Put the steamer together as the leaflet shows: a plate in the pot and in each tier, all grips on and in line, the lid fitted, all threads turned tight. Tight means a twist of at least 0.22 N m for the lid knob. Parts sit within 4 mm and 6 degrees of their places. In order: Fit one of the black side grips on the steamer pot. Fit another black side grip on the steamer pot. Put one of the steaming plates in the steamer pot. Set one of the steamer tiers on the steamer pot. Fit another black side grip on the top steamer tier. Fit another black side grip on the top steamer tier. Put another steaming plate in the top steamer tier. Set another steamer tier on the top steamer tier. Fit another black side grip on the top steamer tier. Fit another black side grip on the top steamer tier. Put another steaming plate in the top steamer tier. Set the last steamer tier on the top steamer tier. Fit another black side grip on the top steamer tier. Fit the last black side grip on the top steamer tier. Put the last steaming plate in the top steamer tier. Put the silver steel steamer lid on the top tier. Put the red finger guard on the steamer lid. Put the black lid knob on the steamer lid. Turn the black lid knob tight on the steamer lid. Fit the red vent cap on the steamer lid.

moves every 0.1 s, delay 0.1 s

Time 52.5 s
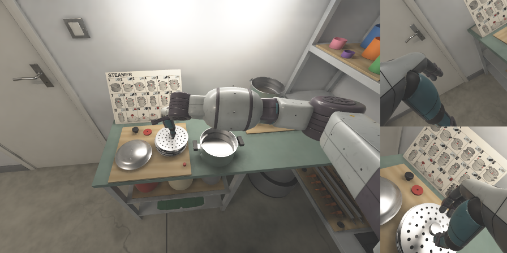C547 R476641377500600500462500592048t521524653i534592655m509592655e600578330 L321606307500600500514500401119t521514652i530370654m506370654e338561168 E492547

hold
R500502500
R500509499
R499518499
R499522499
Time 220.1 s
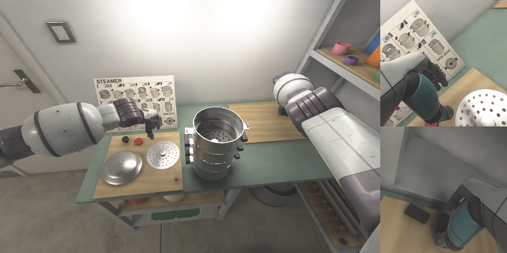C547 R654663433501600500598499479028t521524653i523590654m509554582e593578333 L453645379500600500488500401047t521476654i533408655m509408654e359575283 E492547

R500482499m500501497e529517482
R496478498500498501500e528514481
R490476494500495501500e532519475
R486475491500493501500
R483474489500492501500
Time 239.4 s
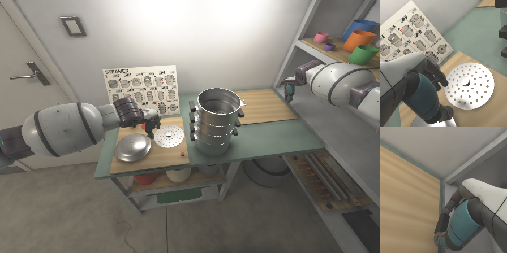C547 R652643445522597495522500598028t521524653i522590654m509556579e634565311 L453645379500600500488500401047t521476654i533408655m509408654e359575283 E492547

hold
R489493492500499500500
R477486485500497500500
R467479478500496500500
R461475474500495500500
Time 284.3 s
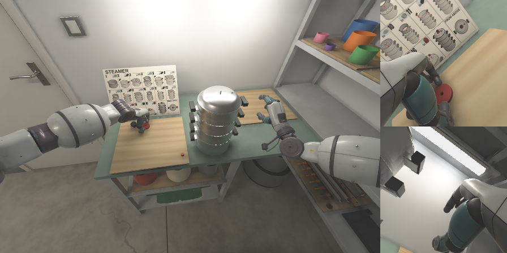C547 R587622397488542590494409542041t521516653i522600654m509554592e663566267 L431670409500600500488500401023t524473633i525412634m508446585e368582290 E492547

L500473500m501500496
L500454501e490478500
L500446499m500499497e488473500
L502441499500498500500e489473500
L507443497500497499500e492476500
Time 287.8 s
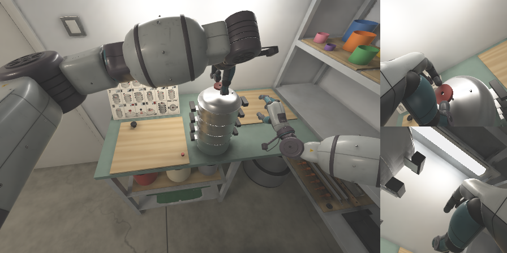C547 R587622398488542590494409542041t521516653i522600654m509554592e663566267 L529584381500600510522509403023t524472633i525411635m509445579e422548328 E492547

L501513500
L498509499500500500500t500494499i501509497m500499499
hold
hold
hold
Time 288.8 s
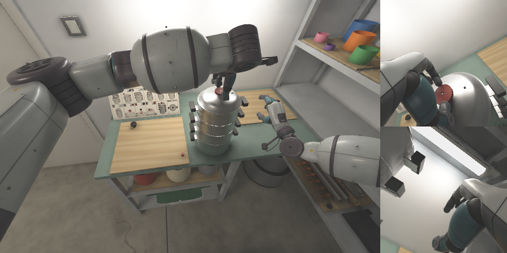C547 R587622397488542590494409542041t521516653i522600654m509554592e663566267 L529590381500600509522509403024t524472634i525412635m509444579e422551328 E492547

L500506500
L500503500
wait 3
L500500500
L500499500t500495499i501507498
L500498500t500498499i500502499
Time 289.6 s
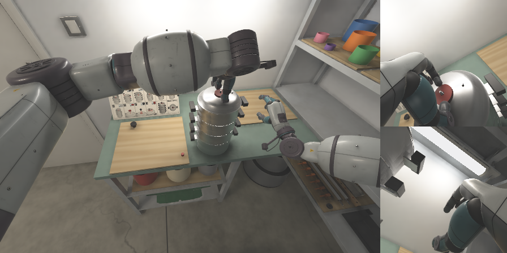C547 R587622397488542590494409542041t521516653i522600654m509554592e663566267 L529591381500600509522509403024t524472634i525412635m509444579e422551328 E492547

Lt500501500i500499500
hold
Lt500502500i500499500
Lt500502500i500498500m500500501
Lt500504501i499496501m500501505
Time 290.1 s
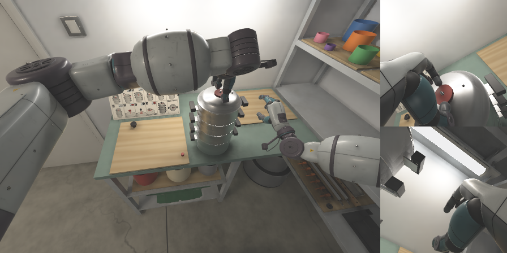C547 R587622397488542590494409542041t521516653i522600654m509554592e663566267 L529591381500600509522509403027t524474633i525410635m509444579e422551328 E492547

Lm500502509
Lt500502501m500502509
Li500499501m500500507
Lm500500505
hold
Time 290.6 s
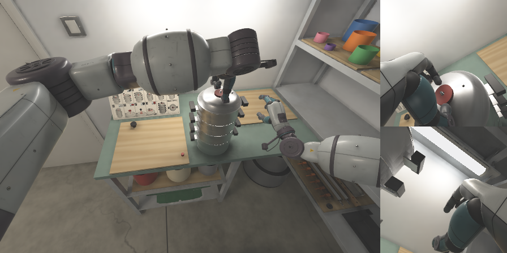C547 R587622397488542590494409542041t521516653i522600654m509554592e663566267 L529591381500600509522509403031t524477635i524407637m509446591e422551328 E492547

Lm500500502
hold
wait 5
L499490500
L499480500
L500476500
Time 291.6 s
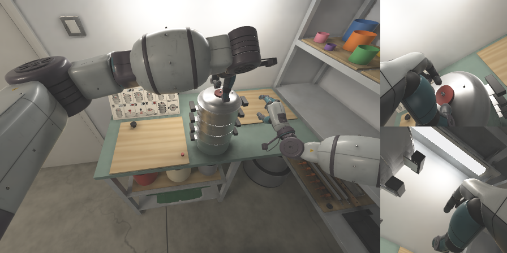C547 R587622397488542590494409542041t521516653i522600654m509554592e663566267 L529587381500600510522509403031t524477635i524407637m509446593e422549328 E492547

L501481500
L500488500
hold
hold
hold
hold
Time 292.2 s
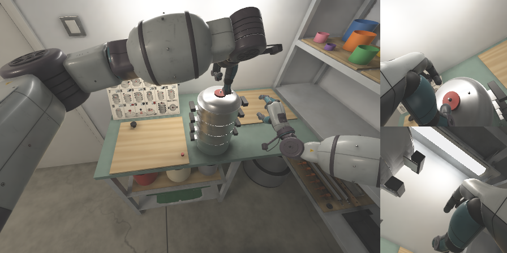C547 R587622397488542590494409542041t521516653i522600654m509554592e663566267 L529582381500600509522509403031t524477635i524407637m509446593e422547328 E492547

Lt500502504i500496506m500500505
Lt500512514i502484515m499498525
Lt499525517i504473516m498473550
Lt498531511i505475509m500433552
Lt499521504i507484502m502437532
Lt499510500i506493500m503455509
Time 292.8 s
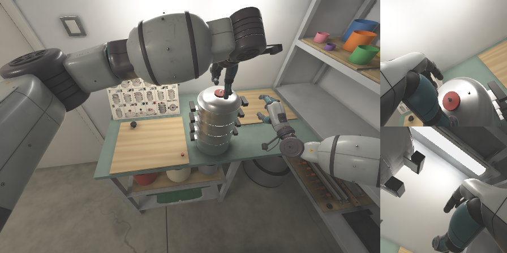C547 R587622397488542590494409542041t521516653i522600654m509554592e663566267 L529582381500600509522509403099t523507653i529375655m507400652e422547328 E492547

Lt499504499i504497499m501481500
hold
hold
hold
hold
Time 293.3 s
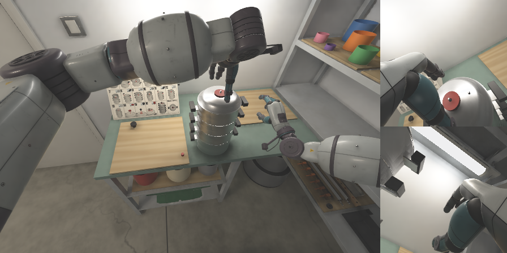C547 R587622397488542590494409542041t521516653i522600654m509554592e663566267 L529582381500600509522509403119t522514652i533376655m509370655e422547328 E492547

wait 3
L490494503500501500500t500494501i500497499m500501500e490494498
L478491506500503500500t500490501i500501499m500505500e478493495
L462499509499505500500t500489501i500504499m500508500e462499489
L452514510498507500500t500489501i500506499m500510500e452510484
L448524513499508499500t499490500i501505498m500510500e447515479
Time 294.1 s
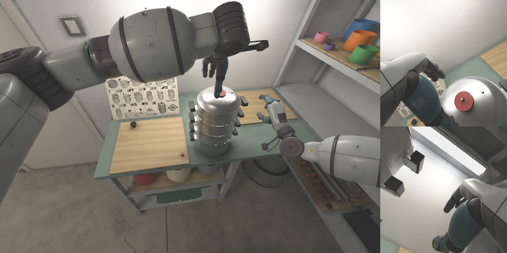C547 R587622397487542590494409542041t521516653i522600654m509554592e663566267 L515582385500600509515509402101t522501653i533382656m509378654e409547324 E492547

L449527513499508499500t499489500i501506499m500510500e448517477
L450527512499508500500t500489500i500507500m500511500e451516475
L451528511499509500500t500489500i500509500m500511500e454515474
L451528512499509500500t500490500i500510500m500511500e457514473
L450528512498508500500t500492500i500511500m500511500e460513472
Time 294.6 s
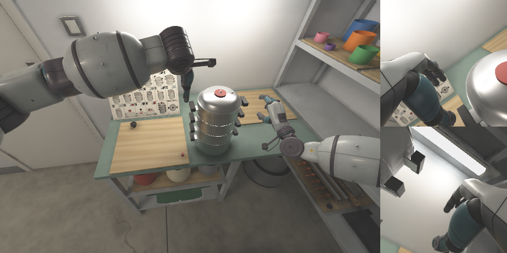C547 R587622397488542590494409542041t521516653i522600654m509554592e663565267 L490596391501600507500507400069t521484653i534394655m509396655e384554312 E492547

L449527513499508499500t500499500i500510500m500505500e463512472
L450527513499508499500t500499500i500505500m500505500e465510471
L450528512499508500500t500498500i500504500e469510472
L451527512499508500500t500498500i500501500e473508474
L451528512499509500500t500501500i500501500e475508475
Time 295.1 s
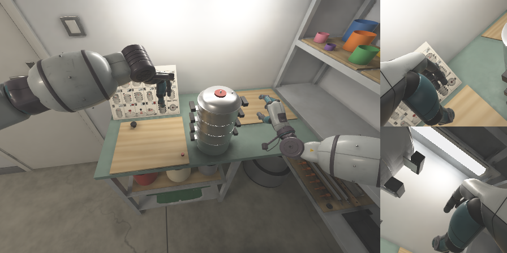C547 R587622398488542590494409542041t521516653i522600654m509554592e663566267 L464610397501600504485504401056t521480653i534404655m509404655e368559298 E492547

L451529512499509500500t500499500i500501500m500501500e478508477
L450527513499508500500e481506478
L450527512499508500500e484506481
L450527512500508500500e486505483
L451529512500508500500e489506485
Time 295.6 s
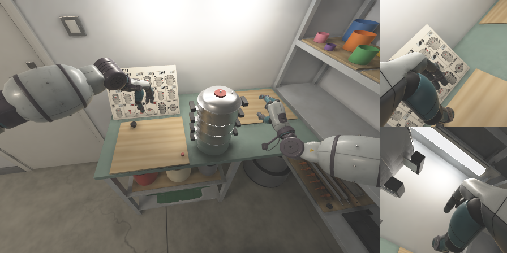C547 R587622397488542590494409542041t521516653i522600654m509554592e663565267 L439625403501600502470502405054t521480653i534405655m509405655e359562288 E492547

L452529513499508500500
L454531512499508500500
L460539510499508500500
L467541509500508501500
L480539505500505501500e505514501
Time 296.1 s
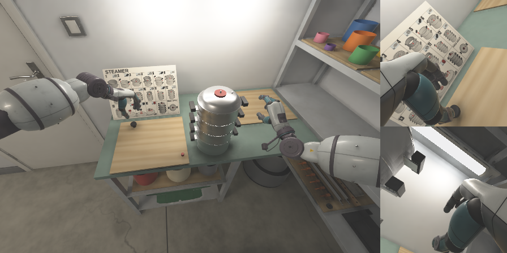C547 R587622397488542590494409542041t521516653i522600654m509554592e663566267 L417643409500600500456500410054t521479653i534405655m509405655e358569285 E492547

L491530502
L498516500
hold
hold
hold
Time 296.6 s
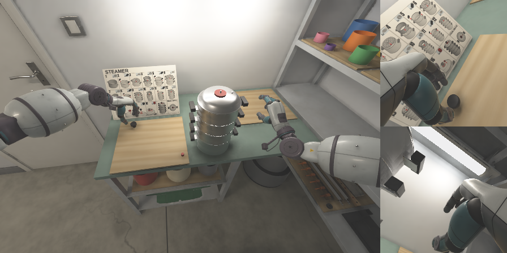C547 R587622398488542590494409542041t521516653i522600654m509554592e663566267 L414651409500600500455500411054t521479653i534405655m509405655e359572285 E492547

L501509499
L503517498
L503523497
L502521499
L500518499
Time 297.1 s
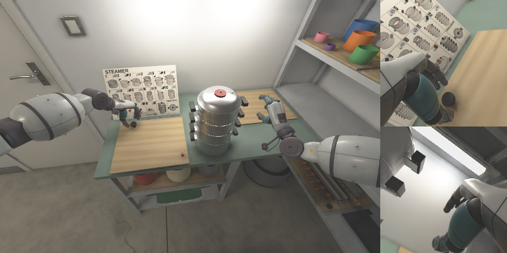C547 R587622397488542590494409542041t521516653i522600654m509554592e663566267 L415658408500600500455500411054t521479653i534405655m509405655e360576285 E492547

L500513499
L499505500
L500502500
hold
Lt500498500i500502500m500502500
Lt500495500i500505500m500505500
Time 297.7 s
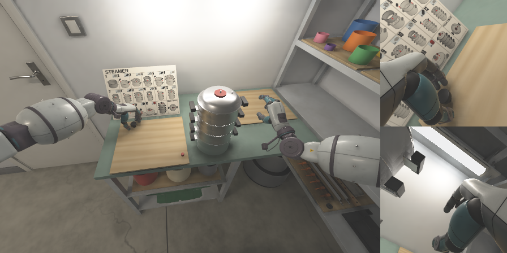C547 R587622397488542590494409542041t521516653i522600654m509554592e663566267 L415662408500600500455500411054t521479653i534405655m509405655e361577285 E492547

Li500506500m500505500
Lt500495500i500506500m500505500
Lt500496500i500506500m500505500
Lt500496500i500506500m500505500
Lt500495500i500506500m500505500
